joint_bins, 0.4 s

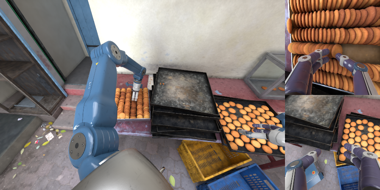R joints 144 -5 99 63 -39 -16, 625 -76 1008, 30 53 -79, 87 -50 -1, 58, tips 0 -38 145, 12 37 147, -12 37 147. L joints 125 50 76 -41 -62 -145, 436 546 824, -30 -4 -95, 62 75 -23, 14, tips 0 16 146, 12 -15 147, -12 -15 147. Torso joints 705. Camera 130 62 1467, 43 53 -73, 77 -64 -1

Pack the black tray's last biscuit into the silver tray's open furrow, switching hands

128 128 128 128 128 128 117 128 128 128 128 128 128 128 128 128 161 129 134 117 100 137 81 128 136 128 128 120 128 128 120 128 128
